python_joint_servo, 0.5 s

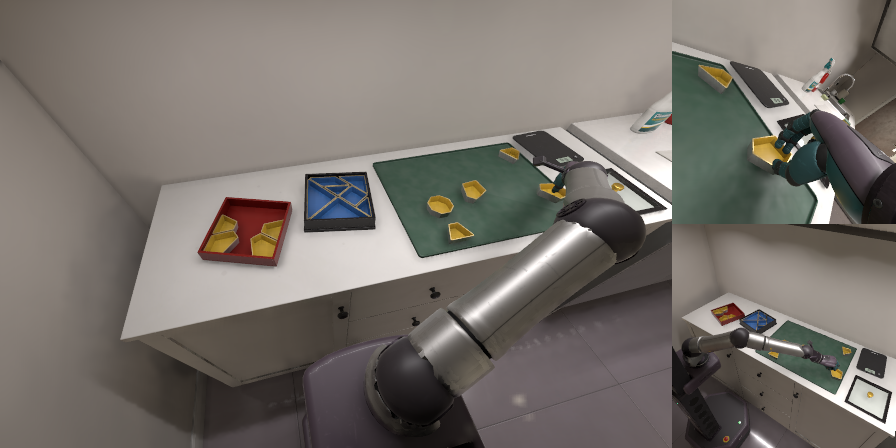R joints 71 64 23 48 -31 15 11, 467 -707 70, 18 -28 -94, 52 -79 33, 14, tips 15 32 124, 24 61 125, 7 61 125, -10 40 66, -21 39 59. Torso joints 672. Base. Camera 16 132 652, 62 -14 -77, -23 -97 0
arm.servo_j([1.244, 1.119, 0.397, 0.830, -0.541, 0.261, 0.189])
arm.gripper.move(0.014)
arm.move_thumb(0.015, 0.032, 0.124)
arm.move_index(0.024, 0.061, 0.125)
arm.move_middle(0.007, 0.061, 0.125)
arm.move_ring(-0.010, 0.040, 0.066)
arm.move_little(-0.021, 0.039, 0.059)
torso.move(0.672)
base.move(0.000, 0.000, 0.000)

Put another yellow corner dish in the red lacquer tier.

arm.servo_j([1.250, 1.145, 0.411, 0.794, -0.541, 0.265, 0.168])
